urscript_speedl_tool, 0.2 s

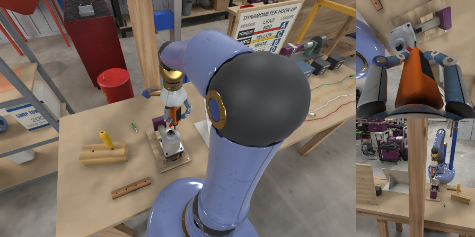R -15 488 418, 0 100 0, 47 0 88, 40, tips 0 -24 145, 23 14 146, -28 18 145. Base. Camera 732, 0 77 64, 100 0 0

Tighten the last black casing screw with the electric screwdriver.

speedl(in_tool([-0.003, -0.005, -0.050, 0.03, -0.02, -0.39]), a=5)
rq_move(209)
set_thumb([-0.005, 0.003, 0.002])
set_index([0.000, 0.000, 0.000])
set_middle([-0.003, -0.006, -0.003])
set_base([0.000, 0.000, 0.00])
